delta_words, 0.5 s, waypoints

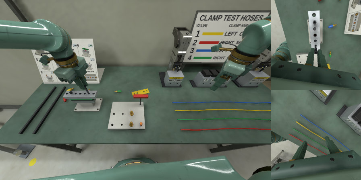R 371 301 289, 1 100 0, 65 0 76, 61. L -245 316 290, -1 100 0, 27 0 96, 12. Base. Camera 502, 0 77 64, 100 0 0

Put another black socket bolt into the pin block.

R right 0 tipaway 0 L right 1 down 11 away 1 ccw 1 close 12 B500500500
